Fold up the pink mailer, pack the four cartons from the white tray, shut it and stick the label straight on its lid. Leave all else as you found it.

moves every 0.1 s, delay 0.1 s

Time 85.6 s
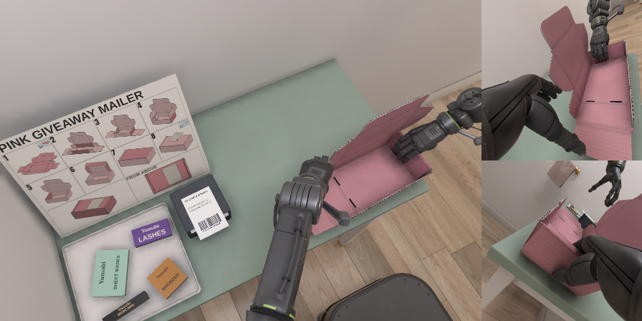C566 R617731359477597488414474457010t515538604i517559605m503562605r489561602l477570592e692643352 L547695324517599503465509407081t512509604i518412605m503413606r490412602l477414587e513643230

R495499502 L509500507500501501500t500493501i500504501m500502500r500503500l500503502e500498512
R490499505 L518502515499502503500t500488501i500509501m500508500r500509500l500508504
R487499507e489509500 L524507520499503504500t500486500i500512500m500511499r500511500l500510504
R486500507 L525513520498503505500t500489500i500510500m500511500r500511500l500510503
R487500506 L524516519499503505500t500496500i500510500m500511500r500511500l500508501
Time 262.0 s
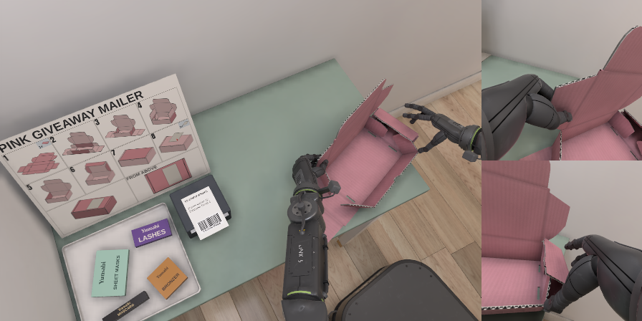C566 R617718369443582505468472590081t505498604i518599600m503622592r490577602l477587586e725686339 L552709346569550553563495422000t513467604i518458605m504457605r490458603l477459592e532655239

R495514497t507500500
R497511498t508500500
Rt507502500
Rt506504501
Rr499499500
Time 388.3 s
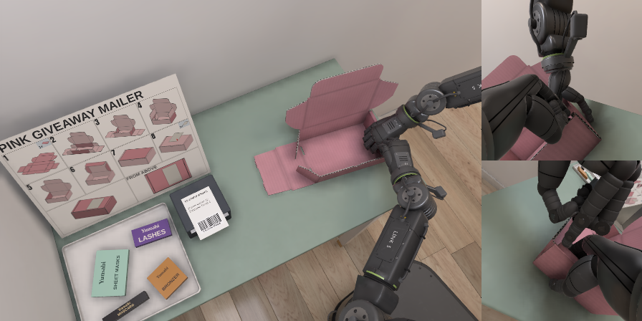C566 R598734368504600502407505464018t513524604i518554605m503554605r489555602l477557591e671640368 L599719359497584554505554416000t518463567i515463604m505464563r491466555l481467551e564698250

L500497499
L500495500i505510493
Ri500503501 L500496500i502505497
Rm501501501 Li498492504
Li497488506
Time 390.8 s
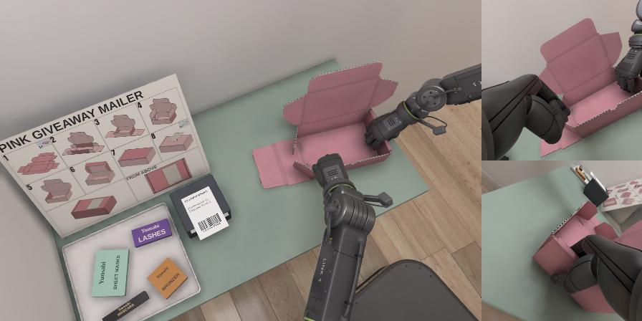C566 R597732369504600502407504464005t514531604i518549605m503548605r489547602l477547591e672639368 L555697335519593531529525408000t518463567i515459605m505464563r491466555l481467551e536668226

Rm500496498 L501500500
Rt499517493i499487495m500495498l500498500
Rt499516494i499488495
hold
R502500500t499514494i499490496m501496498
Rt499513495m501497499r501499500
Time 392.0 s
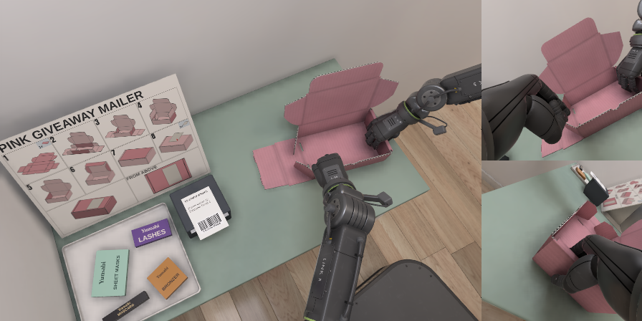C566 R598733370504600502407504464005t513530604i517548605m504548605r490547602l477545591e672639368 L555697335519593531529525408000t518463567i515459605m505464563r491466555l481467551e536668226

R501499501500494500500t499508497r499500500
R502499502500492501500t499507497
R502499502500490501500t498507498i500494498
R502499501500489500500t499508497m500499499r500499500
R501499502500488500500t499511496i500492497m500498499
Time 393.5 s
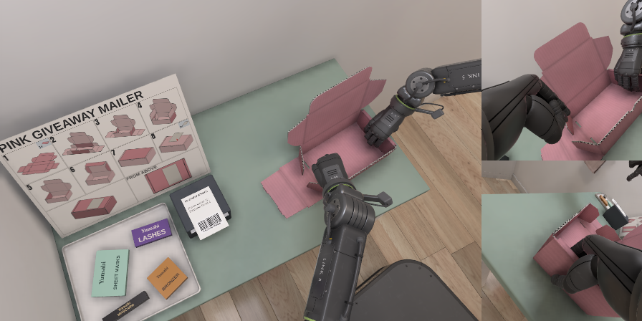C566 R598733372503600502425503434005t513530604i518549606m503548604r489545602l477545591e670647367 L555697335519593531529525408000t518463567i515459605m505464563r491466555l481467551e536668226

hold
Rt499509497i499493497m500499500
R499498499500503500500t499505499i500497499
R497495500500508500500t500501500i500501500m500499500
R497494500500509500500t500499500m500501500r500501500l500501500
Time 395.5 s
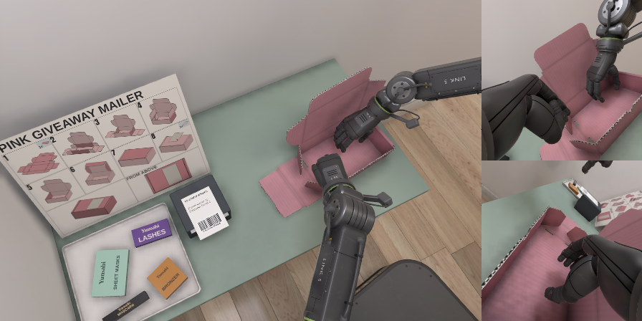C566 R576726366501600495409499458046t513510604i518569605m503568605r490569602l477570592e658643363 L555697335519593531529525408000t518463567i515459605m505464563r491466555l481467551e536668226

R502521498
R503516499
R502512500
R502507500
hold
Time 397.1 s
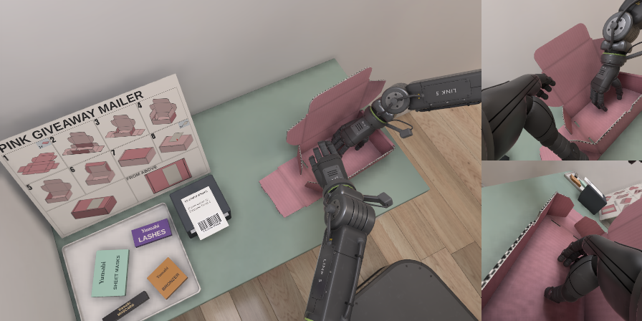C566 R577734365501600495408499460046t513510605i518569605m504568605r490569602l477570592e656651360 L555697334519593531529525408081t512525595i517394593m503396594r490402594l474408582e536668226

Lt500504495m500495497r500491495l501493493
L491505502499499497500t500495504i500507505m500505505r500503504l502506506
L473513505498496492500t500489508i500512509m500511509r500510508l502510510
Rt499500500 L457522507497494487500t500489508i500512509m500512509r500512509l501511510
L449527509496493485500t500492505i500511508m500513508r500512508l501511508
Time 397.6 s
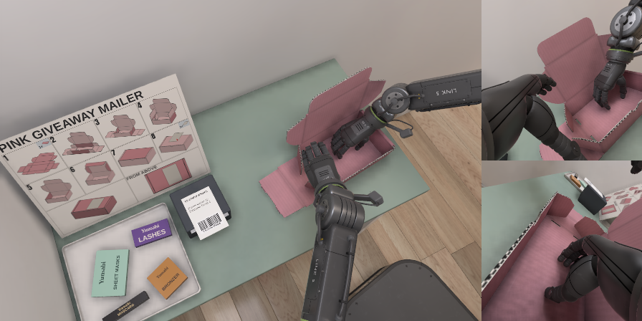C566 R577734365501600495408499460045t513510605i518569605m503568605r490569602l477570592e656651360 L550700335524592530532522408081t512523596i517399596m503398598r490399596l476405580e535668226

L455534508496492484500i500512507m500512506r500512505l500510506
L469544506496492484500t500496502i500514505m500512504r500513503l500511506
L484554504496492484500t500495503i500514503m500512502r500512501
L493559502496492484500t500493504i500509501m500511500r500506500l500503502
L503551504497493487500t500493503i500505500m500505500r500505500l501502501
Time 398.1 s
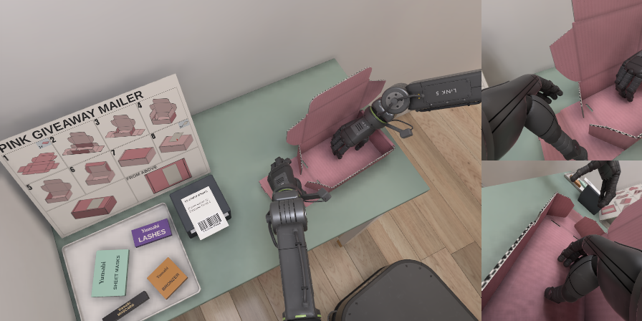C566 R577734365501600494408498460046t513510605i518569605m503568605r490569602l477570592e656651360 L535718338543586528546506411081t513515601i517419605m503417606r490418602l476419589e537671231

L513533508t500489503i500503500m500504500e509514513
L523516514t500487502r500503500e506508513
L527505518500499500500t500489503i500505501m500504500
L529501519t500501500i501500500m500501500
Rt498501500m500502501 L530499519t500501499i500499500
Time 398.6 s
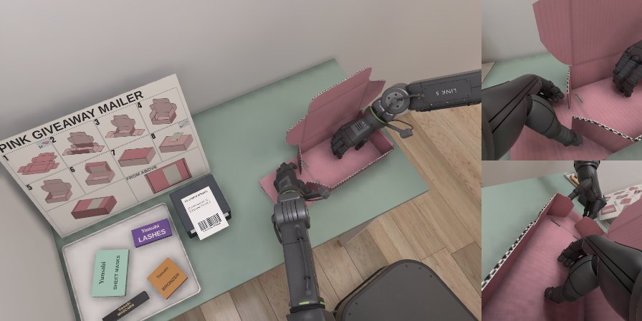C566 R577734365501600494408498460046t513510605i518569605m503568605r490569602l477570592e656651360 L541729342550582529551500414064t512500606i517424606m503423605r490422602l477421590e541678237

L531499519t500502499m500499500
Rt498501499 L532499519t501498501i500502500m500501500
L530499518t501494501i500505500m500502500
L526499515t502492501i500505500
Rt498501500 L518500511t502493501i500504500m500502500
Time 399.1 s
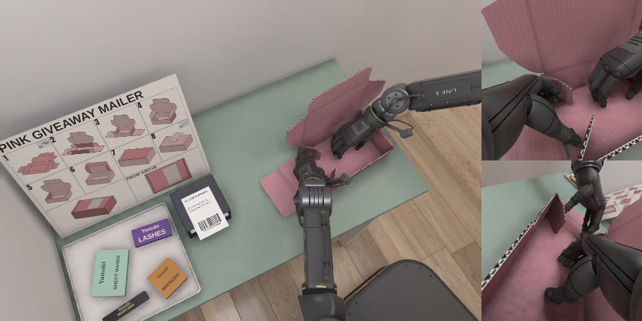C566 R577734365500600494408498460046t513510604i518569605m503568605r490569602l477570592e656651360 L555729351550582529551500414058t511497606i517427606m503425605r490423602l477421590e544682243

Rm499502501 L510500506t502494500
L496500497t501494499i500502500
L480500486t501494499i500502500m500501500
L466499478t501494499i500502500
L459499475t501494498
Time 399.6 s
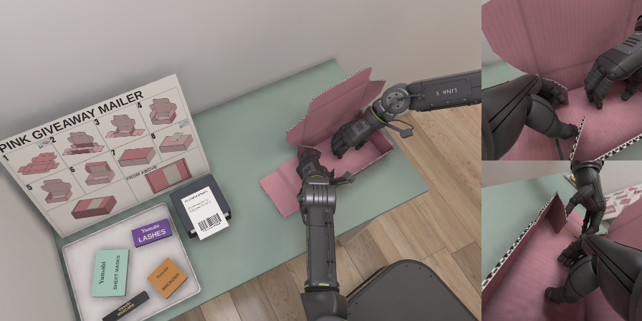C566 R577734365500600494408498460046t513510604i518569605m503569605r490569602l477570592e656651360 L554729350549582529551500414044t513486606i517431606m503427605r490423602l477421590e545682244

Rt498500501 L459495475t500500499i501498500m500499500
L460488476t499507500i501499500m500504500r500508500l500506502
L463479477t499513500i501494500m500499500r500503500l500503501e487481481
L467472480t500514500i500492500m500495500r500498500l500499500e487479483
L476474485
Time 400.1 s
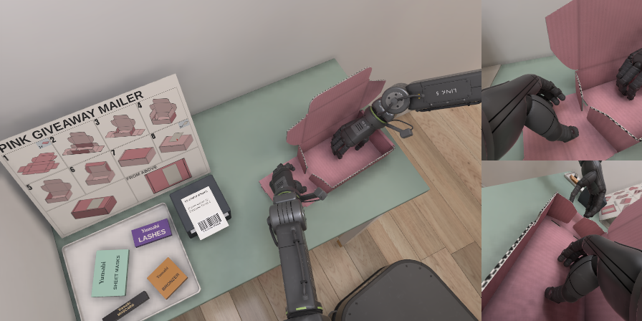C566 R577734365501600494408499460046t513510605i518569605m503569605r490569602l477570592e656651360 L538725340549582530551500414047t512489605i518429606m503429605r490427602l477425592e539676235

L487483492
Rm500502501
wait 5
Rt498500500 L501500501
hold
hold
L499498498502507504500t500504500i500496500m500496500r500495500l500495498
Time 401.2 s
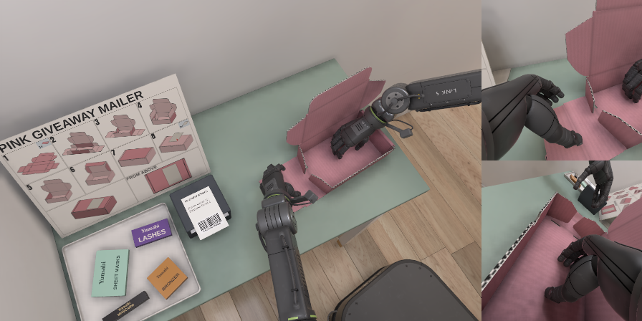C566 R577734365501600494408499461046t513510605i518569605m503568605r490569602l477570592e656651360 L532718336550582529551500414063t513499605i518423606m503423605r490423602l477422591e537671231

L496497496505513507500
L495495494507518510500
L494495493507519510500
L495494493507520510500
L494495493507519510500
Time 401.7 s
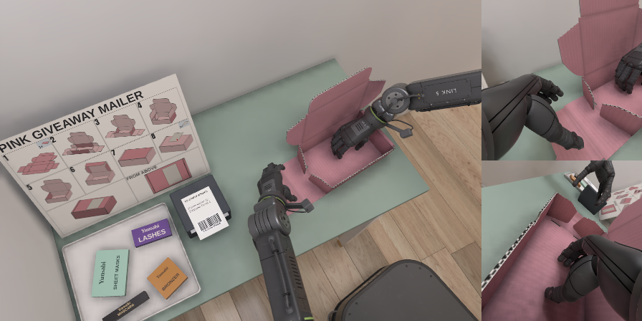C566 R577734365501600494408499461046t513510605i518569605m503568605r490569602l477570592e656651360 L530717334546585526533511406071t513503605i518419606m503419605r490418602l477418589e537672230

Rt498500499 L495496493508519510500
L495498493508519510500
L496502494507520511500
L497506496507520511500
L499509498507520511500
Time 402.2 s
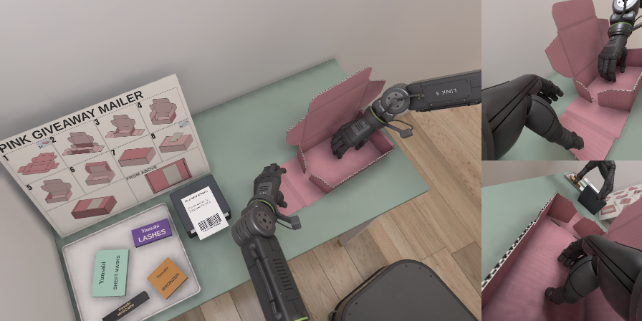C566 R577734365500600494408498460046t513510604i518569605m503568605r490569602l477570592e656651360 L527716331540589523502525403071t513503605i518419606m503419605r490418602l477418589e538674232

Rt498501501 L500510500507519510500
L501511501507519510500
Rm500502502 L502511501507519510500
L502510500507519511500
L502510500507519511500
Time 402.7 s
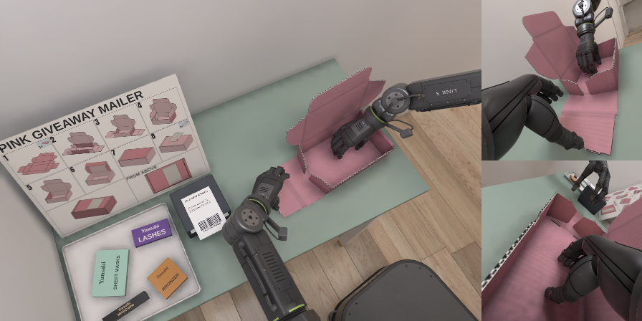C566 R577734365501600494408498461046t513510605i518569605m503568605r490569602l477570592e656651360 L526721330533592523469533411071t513503605i518419606m503419605r490418602l477418589e540677239

L502510500507519511500
L502510501507519510500
L502510501505515508500
L502510501504511506500
L502511501
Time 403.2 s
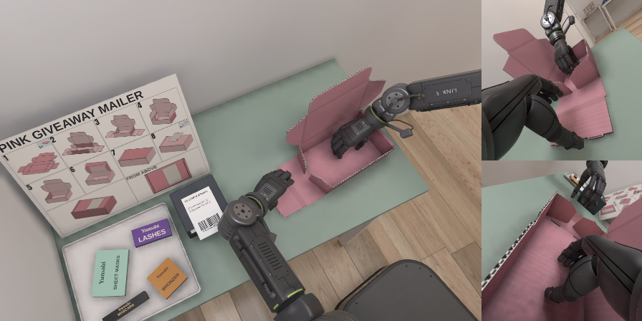C566 R577734365500600494408498461046t513510605i518569605m503568606r490569602l477570592e656651360 L527725330525594525441535427071t513503605i518419606m503419605r490418602l477418589e542677247

Rm500503501 L501511500
L502510500
L502508500
L502507501
L501506501
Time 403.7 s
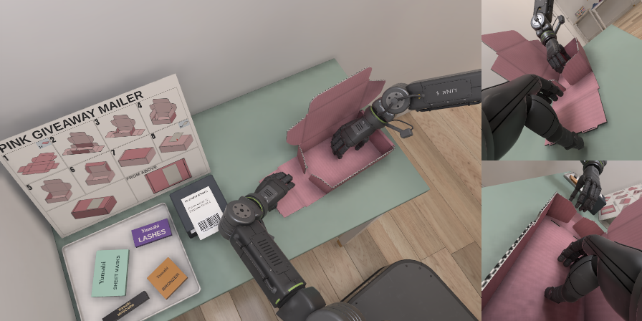C566 R577734365500600494408498461046t513510605i518569605m504568605r490569602l477570592e656651360 L527730330523594525436535431071t513503605i518419606m503419605r490418602l477418589e544678249

L503504502
L506502504
L508502505
Rm500502500 L509502505
L509502505t500496501
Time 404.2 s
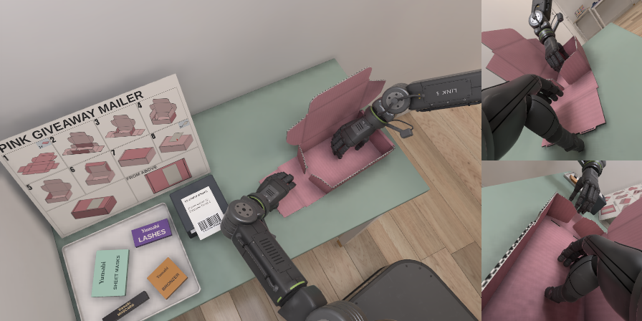C566 R577734365500600494408498461045t513511605i518569605m503569605r490569602l477570592e656651360 L528731331523594525436534431074t512506604i518419606m503419605r490418602l477418589e544679250

Rt498500499 L509501505
L508498505t501494501
L506494504e498497499
Rm499502501 L505491504t502494500e497496498
L505489503t502495500
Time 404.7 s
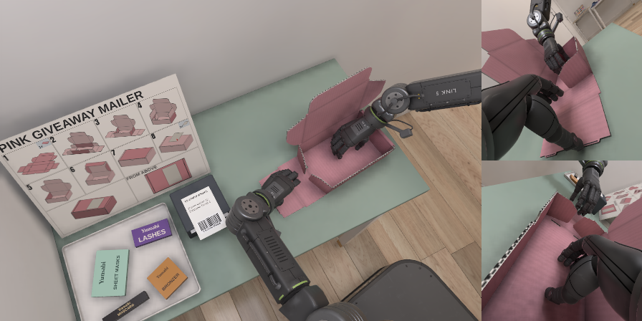C566 R577734365501600494408498461046t513510604i518569605m504569604r490569602l477570592e656651360 L531731333523594525436534431072t511504604i518419606m503419605r490418602l477418589e544679250

Rt497500501 L505490503
Rm500502502 L506490503t503493501
Rt498501501 L506490504t503492501
L506491503t503491501
R502505499m500504501 L505494503
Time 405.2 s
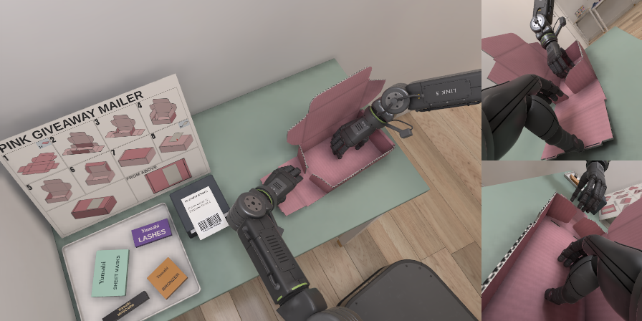C566 R576734365501600495408499461047t512508605i518569605m503567605r490569602l477570592e656651360 L532726334523594525436534431074t512506604i518419606m503419605r490418602l477418589e543678248

Rt499502500 L502497501t500501501
Rt499502500m500503501 Lt499504500
Lt499504500
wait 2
Rt500503500 Lt499501500
L500500499
hold
Rm500504501 L500499499
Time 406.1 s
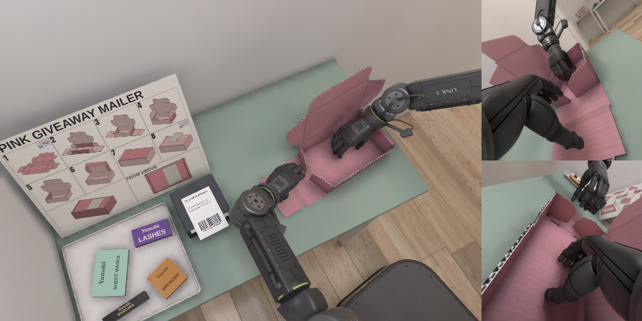C566 R577734365501600495408499461046t512509605i518569605m503568605r490569602l477570592e656651360 L533725335523594525436534431071t513503605i518419606m503419605r490418602l477418589e543678247

hold
Rm501504501
Rt500504500
hold
Rt500504500 L496501498502501498500
L489502495505502495500
L483503492508503492500
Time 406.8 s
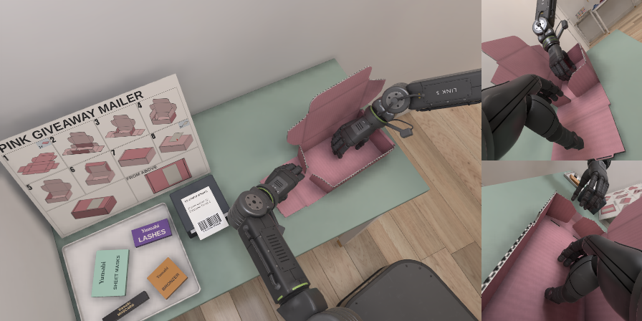C566 R577734366501600495408499461046t512510605i518569605m504568605r490569602l477570592e656651360 L532725334525593526436536432071t512503605i518419606m503419605r490418602l477418589e543678247

Rt501504500 L480504490509503491500e502491525
L483506492508502492500e501487527
L490507496e501488524
L498510499e502492519
Rm499504502 L501511500e503493517
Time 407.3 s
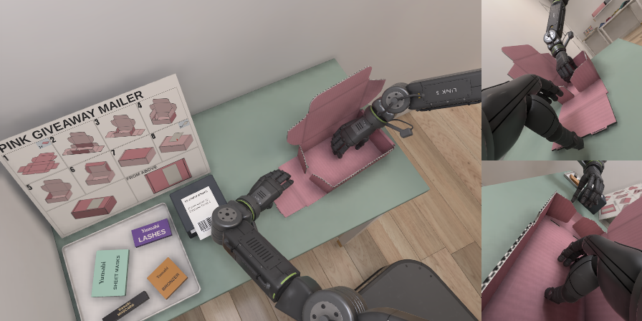C566 R577734366501600495408499461046t512510605i518569605m504568605r490569602l477570592e656651361 L526727332536586535439550439071t512503605i518419606m503419605r490418602l477418589e544675256

L502509500e502494513
L504504502e501498506
Rt501505500m500504501 L507502503e499502499
L509502505
L508502504
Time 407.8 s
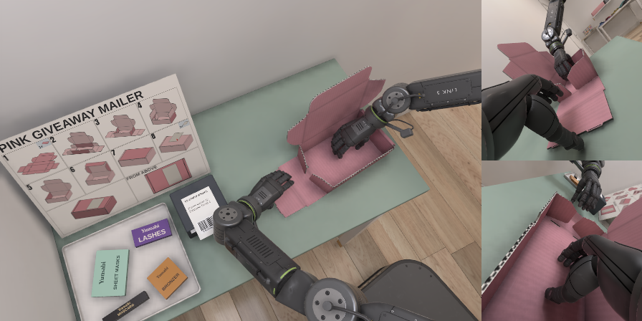C566 R577734365500600495408498460046t512510605i518569605m503568605r490569602l477570592e656651360 L527730332535587535439549438072t512504605i518419606m503419605r490418602l477418589e544673259

L506502502t500498500
hold
Lt501497500
Rt502505499 Lt501497500
hold
L503502500500500500500t501498500
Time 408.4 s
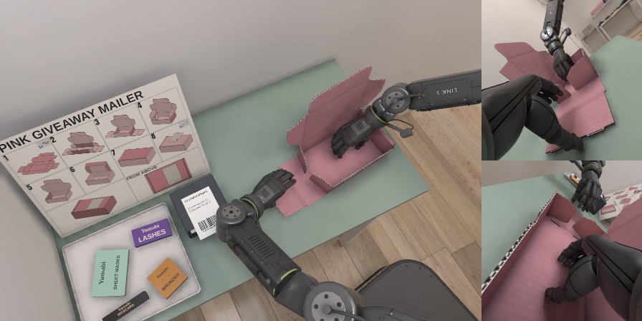C566 R577734365501600495408498461046t512510604i518569605m503569605r490569602l477570592e656651360 L528730333535587535438549438071t512503604i518419606m503419605r490418602l477418589e543673258

L504503501498500502500
Rt501503500 L504504501496500504500
L504505502495500505500
Rt501502501 L505506503495500505500t502500501
L506505504
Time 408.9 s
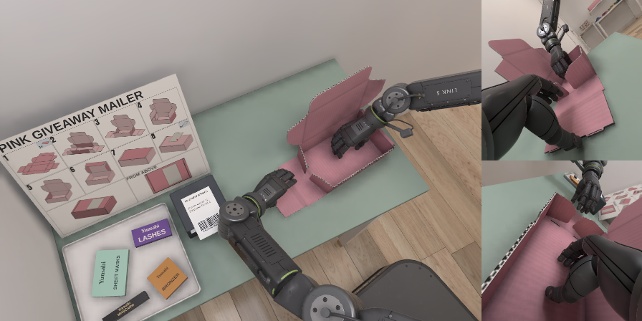C566 R577734365500600495408498460044t513512604i518569605m503568605r490569602l477570592e656651360 L528730333531590531436544436070t512502604i518419606m503419605r490418602l477418589e543673256

L506503503500500500500
L505501501502500497500
Rt501500500m500503501 L503500499504500496500
L502498499505500495500
L502496499505500495500t502496501
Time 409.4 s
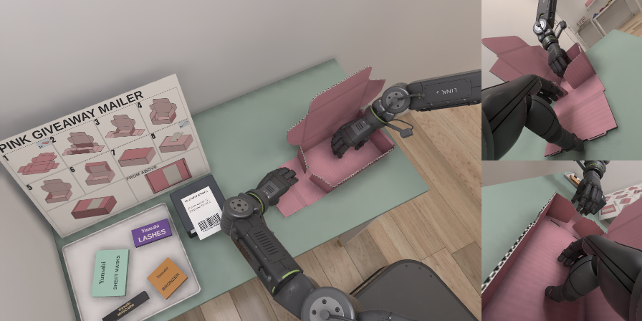C566 R577734365501600495408498461044t513512604i518569605m503568605r490569602l477570592e656651360 L529730334529591530436542436073t512505604i518419606m503419605r490418602l477418589e542673256

L502495499504500496500t502496501
Rt500500501 L502494499503500497500
Rm500504501 L502493499502500497500t501499500
Lt499501500
Rt500499500m500504501 L501496500
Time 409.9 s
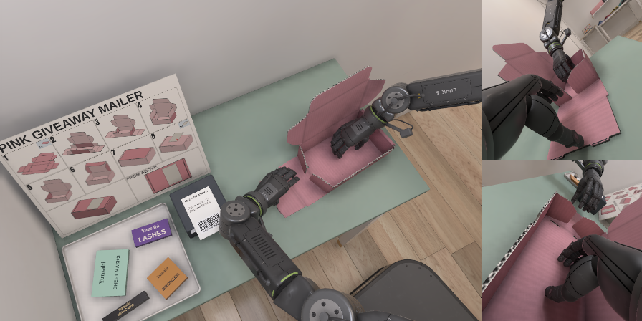C566 R577734365501600495408498461044t513512605i518569605m503568605r490569602l477570592e656651360 L530728334534587535438549438069t514501605i518419606m503419605r490418602l477418589e542674255

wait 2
Rt500499500
Rt500498500
hold
L501500499
L497500497496501504500
L493501495492503509500
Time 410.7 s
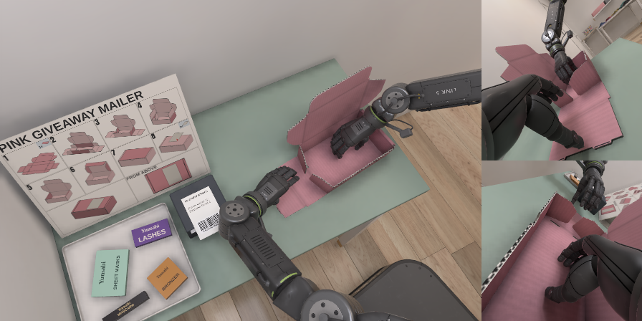C566 R576734365501600494408498461045t513511604i518569605m503568605r490569602l477570592e656651360 L530727334535587535439550439071t513502605i518419606m503419605r490418602l477418589e542674255

Rt500498500 L491501494490504512500
L490501494489504513500
L490501493488503512500
Rt500497500 L490500494489503512500
L494500496492502508500
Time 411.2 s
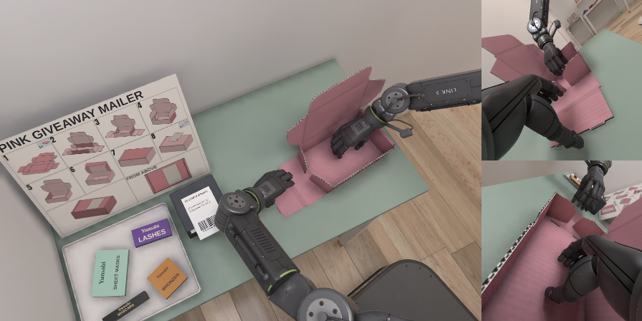C566 R576734365500600494408498461045t513511604i518569605m503568605r490569602l477570592e656651360 L525728331522595521429530436071t513502605i518419606m503419605r490418602l477418589e540669255

Rm500505501
Rt500497501 L500499499
Le499496503
hold
hold
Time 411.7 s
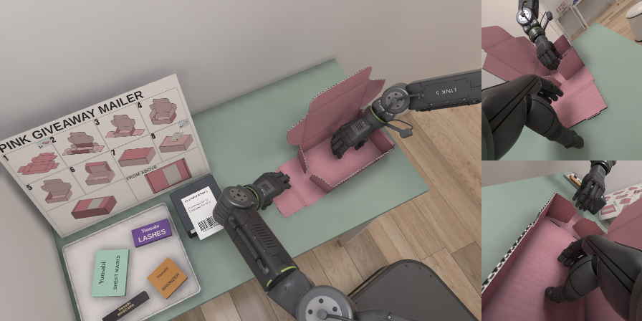C566 R576734365501600494408498461045t513511605i518569605m503569605r490569602l477570592e656651360 L523729330516598513426521436071t513502605i518419606m503419605r490418602l477418589e539667255

hold
hold
Rm500503501 Lt500501500i499498500m500505499r500501500
Lt500504499i498496499m500523493r500515498l500507503
Rt500496500 Lt500506499i496494499m501536479r500539485l503530502
Lt500507498i496494498m502535463r501544464l506547485
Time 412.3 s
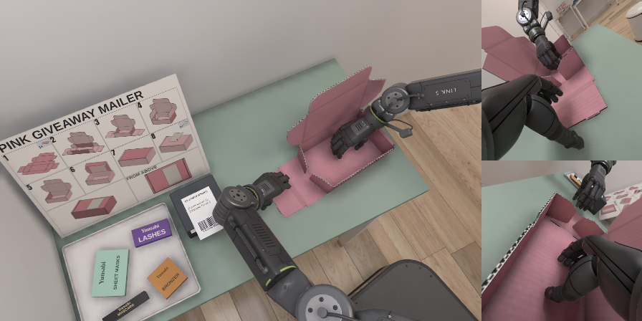C566 R576734365501600495408499461046t513511605i518569605m503569605r490569602l477570592e656651360 L523729330516598513426521436068t513504605i517417605m503428604r490423602l477419589e539666255

Lm501520469r502529460l505539463
Rm500502501 Ll503518463
Lm500502494r501501491l500502479
Li500497499m500501496r500500498
Rt500496500 Lr500500498
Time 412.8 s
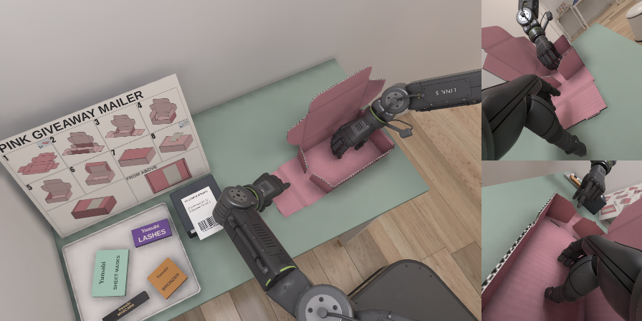C566 R576734365501600495408498461046t513510605i518569605m503569605r490569602l477570592e656651360 L523729330516598513426521436059t513510603i513414605m505463566r491467560l482469556e539666255

L501500500t500493501i500503500r500500496l500499497
L500504500499500501500t500489498i500509496
L500508499499500502500t500486493i500512491
L500511498498501502500t500487487i500510488
L499512498498501502500t500489489i500509489
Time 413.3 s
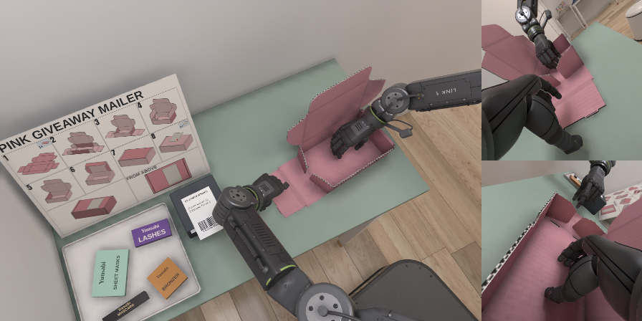C566 R576734365501600494408498461046t513510605i518569605m503569605r490569602l477570592e656651360 L523730330515598513426520435042t513499601i513425602m505464563r492467556l482467550e539667256

Rm501502501 L500508499499500502500t500489494i501510495
Lt501490498i501510498
Lt501495499i501505499
Li500505500
Rm500502501 Li500503500
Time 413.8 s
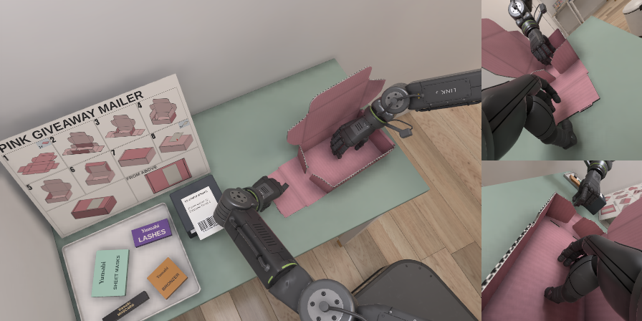C566 R576734365500600495408498461046t513510605i518569605m504569605r490569602l477570592e656651360 L522733329513598512426517435019t514483591i514439592m505464563r492467555l482467550e540668257

hold
Lt500497500
Rt499497500 Lt500498500i501503499m500500499
Lt500493499i501508497m500500498r500499498l500500499
Rm500501501 Lt500499500i500501500m500499500r500499500l501500500
